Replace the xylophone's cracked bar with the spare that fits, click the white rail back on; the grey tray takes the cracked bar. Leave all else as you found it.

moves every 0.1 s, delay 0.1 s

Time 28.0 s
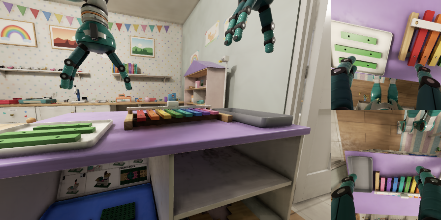C507 R553469328500600500407500462126t500425646i512574647m488574647e612441294 L452495332500600500593500538126t500575645i512426647m488426647e401453280

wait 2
R500501502500502501500
R501501504499504502500
R502502506499506503500
R502504508499508504500
R502506511498511505500e503509503
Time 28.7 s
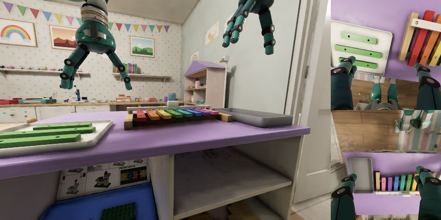C507 R553470330496600499405496469126t500425646i512574647m488574647e612443295 L452495332500600500593500538126t500575645i512426647m488426647e401453280

R502507513497513506500e503511504
R501508515496515506500
R500511517495517507500
R498512519495518507500e501522513
R496514521494518506500e498521515
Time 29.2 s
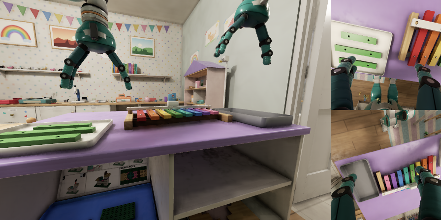C507 R554475338484598495401483497126t500425646i512574647m488574647e614449298 L452495332500600500593500538126t500575645i512426647m488426647e401453280

R492515521492518506500e495518516
R488517522491519505500e492518518
R484518523491519504500e489518520
R480519522491518502500e486516521
R477519521490518501500e483510521
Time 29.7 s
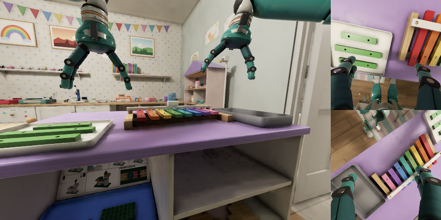C507 R547483350471595487409477534126t500425646i512574647m488574647e610460308 L452495332500600500593500538126t500575645i512426647m488426647e401453280

R473518521491518499500e479507522
R470516519492517497500e476507523
R468514518492517495500e474503522 Le500500500
R468513517493516494500e472497520 Le500500500
R468511515495515493500e471494518
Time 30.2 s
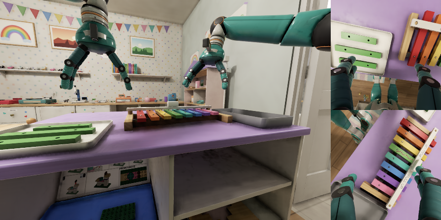C507 R532493361471594480425490565126t500425646i512574647m488574647e598465320 L452496332500600500593500538126t500575645i512426647m488426647e401453280

R468507513497515492500e471492516
R470504512499515491500e472488513
R473503512501514490500e472486511
R476501512502514490500e472484509
R479498511503513491500e475483506
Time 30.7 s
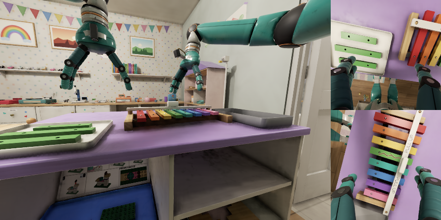C507 R516496368482597483445504583126t500425646i512574647m488574647e582460329 L452496332500600500593500538126t500575645i512426647m488426647e401453280

R482495510504512491500e477481503
R485494509505512492500e479482502
R488493508506510493500e482484501
R490493508505509494500e484487500
R493493507505508495500e487487499
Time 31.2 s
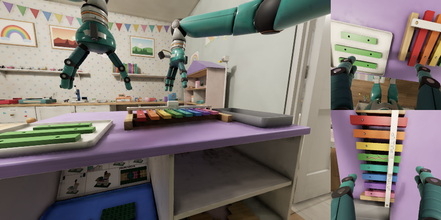C507 R507493373495600494465504594126t500425646i512574647m488574647e569450331 L452495332500600500593500538126t500575645i512426647m488426647e401453280

R495494505504506496500e490490499
R496495504503504497500e492493499
R498498503502503498500e496496499
hold
hold
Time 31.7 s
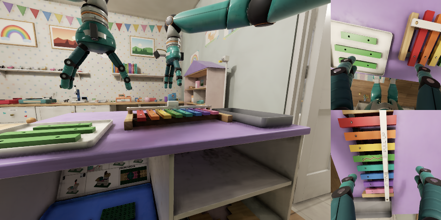C507 R505490376500600500474500597126t500425646i512574647m488574647e563445331 L452495332500600500593500538126t500575645i512426647m488426647e401453280

R500500500
hold
Rt500501500i500499500m500499500
R500500499t500510500i500490500m500490500
R500501499t500512500i500488500m500488500
R500502500t500511500i500489500m500489500
R500503500t500508499i500490499m500490499
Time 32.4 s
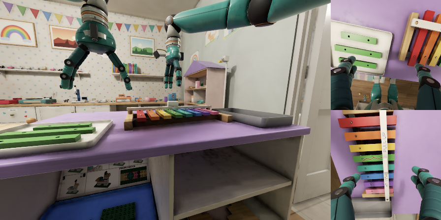C507 R505491376500600500474500597111t500435646i512563647m488563647e563445331 L452495332500600500593500538126t500575645i512426647m488426647e401453280

R501504501t500507500i500489500m500489500
R501505501t500506500i500489500m500489500
R500506500t500506500i500488500m500488500
R500507500t500507500i500489500m500489500
R500507500t500508500i500489500m500489500
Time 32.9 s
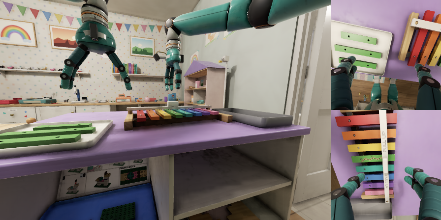C507 R505493376500600500474500597085t500445646i512548647m488548647e564446331 L452495332500600500593500538126t500575645i512426647m488426647e401453280

R500507500t500508500i500488500m500488500
R500507500t500508500i500488500m500488500
R500507499t500509500i500488500m500488500
R500507499t500509500i500495500m500495500
R500507499t500510500i500495500m500495500
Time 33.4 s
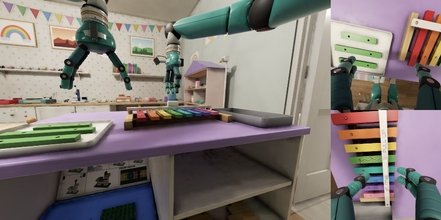C507 R505497376500600500474500597057t500457646i512531647m488531647e565448332 L452495332500600500593500538126t500575645i512426647m488426647e401453280

R500506499t500512500
R500506499t500501499m500497499
R499506500t500508498i500491498m500491498
R499507500t500505500i500499500m500499500
R500507499t500509499i500495499m500496499
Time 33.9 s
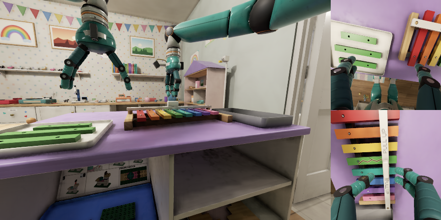C507 R505501376500600500474500597040t500468645i512525646m488525646e565449332 L452495332500600500593500538126t500575645i512426647m488426647e401453280

R500507499t500502501i500503501m500503501
R500506500
R500506500
R500507500
R500507500
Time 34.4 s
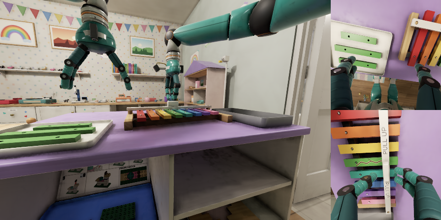C507 R505504375500600500474500597038t500471646i512527647m488527647e566451332 L452495332500600500593500538126t500575645i512426647m488426647e401453280

R500506500
R501506500
R501507500
R500507500
R500505500
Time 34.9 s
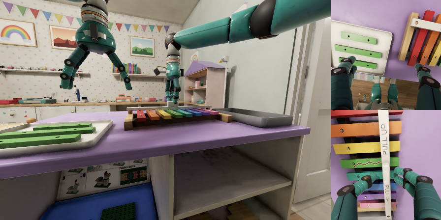C507 R506508375500600500474500597038t500471646i512527647m488527647e567452332 L452495332500600500593500538126t500575645i512426647m488426647e401453280

R500504500
R500503500
R500502500
hold
hold
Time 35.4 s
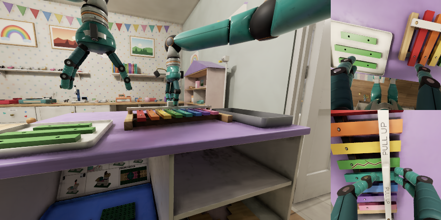C507 R506510375500600500474500597038t500471646i512527647m488527647e567453333 L452495332500600500593500538126t500575645i512426647m488426647e401453280

R500501500t500502500i500498500m500498500e499495499
R499501500t500505500i500494500m500495500e499496499
R499500500t500505500
R499502501t500505500i500494500m500495500
R499502501500501500500t500505500i500494500m500495500
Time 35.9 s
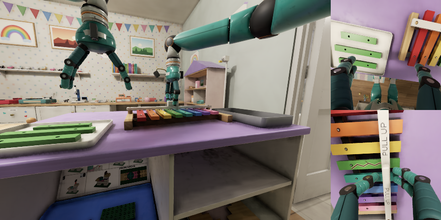C507 R505510375500600500474500597029t500476646i512522647m488523647e566452333 L452495332500600500593500538126t500575645i512426647m488426647e401453280

R499501500t500505500i500494500m500495500
Rt500505500i500494500m500495500
Rt500505500i500494500m500495500
Rt500505500i500494500m500495500
Rt500505500i500497500m500495500
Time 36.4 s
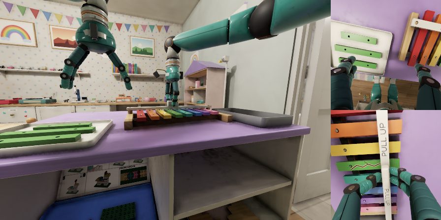C507 R505510376500600500475500597015t500483646i512515647m488516647e566452333 L452495332500600500593500538126t500575645i512426647m488426647e401453280

Rt500501500i500499499m500495500
Rt500505498i500494498m500496499
Rt500515493i500486494m500489495
Rt500523488i500480491m500483492
Rt500525487i500479490m500481491
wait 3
R500498500
R500497500
R500496500
R500495500
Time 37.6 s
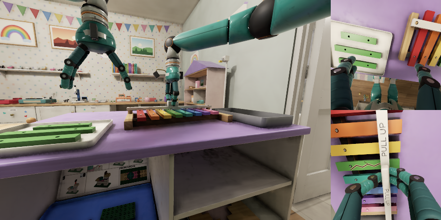C507 R505510376500600500475500597010t500486645i512513647m488513646e566452333 L452495332500600500593500538126t500575645i512426647m488426647e401453280

R500495500
R500495500
R500495500
R500495500
R500494500
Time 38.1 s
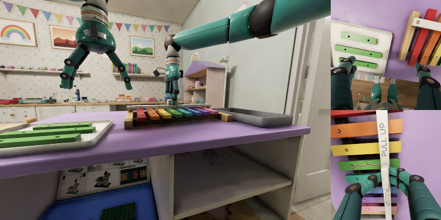C507 R505509376500600500475500597010t500485645i512512646m488513646e566452332 L452495332500600500593500538126t500575645i512426647m488426647e401453280

R500494500
R500496500
hold
hold
hold
R500498500
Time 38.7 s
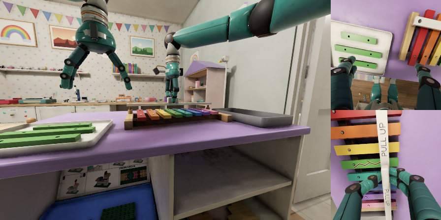C507 R505507376500600500475500597009t500486645i512512646m488513646e566451332 L452495332500600500593500538126t500575645i512426647m488426647e401453280

R501496500
R501494497
R502493494
R503493488
R504496483
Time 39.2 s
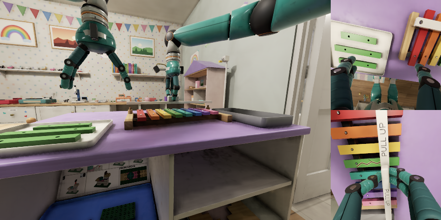C507 R505505375500600500475500597009t500486645i512512646m488513646e567450332 L452495332500600500593500538126t500575645i512426647m488426647e401453280

R504498480
R504500479
R504500479
R505500479
R505499479
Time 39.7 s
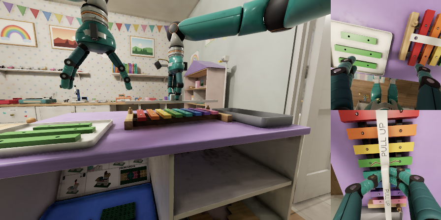C507 R508504364500600500475500597009t500486645i512512646m488513646e574449330 L452495332500600500593500538126t500575645i512426647m488426647e401453280

R505499479e512495494
R505499479
R505499478
R505500477
R504501477
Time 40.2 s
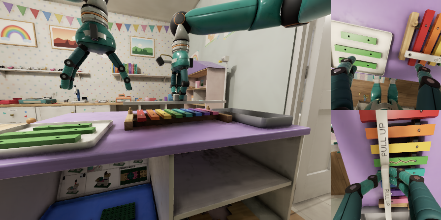C507 R510504352500600500475500597009t500486645i512512646m488513646e580448326 L452495332500600500593500538126t500575645i512426647m488426647e401453280

R504501478
R505501479
R505500479
R504500479
R504501479
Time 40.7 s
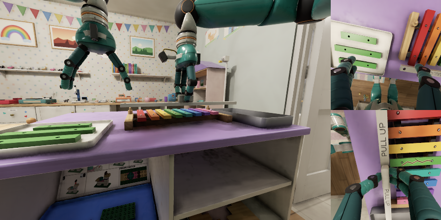C507 R513504340500600500475500597009t500486645i512512646m488513646e586448324 L452495332500600500593500538126t500575645i512426647m488426647e401453280

R504503479
R505508480e507498495
R505513483
R503516489
R502519495
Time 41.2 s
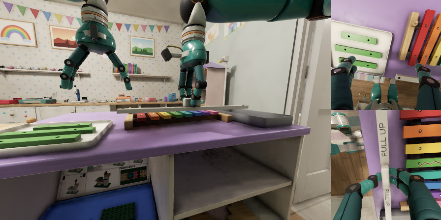C507 R515507329500600500475500597009t500486645i512512646m488513646e589447321 L452495332500600500593500538126t500575645i512426647m488426647e401453280

R500519498
R498518500i500480492m500481491
R499516500
R500513500
R500509500
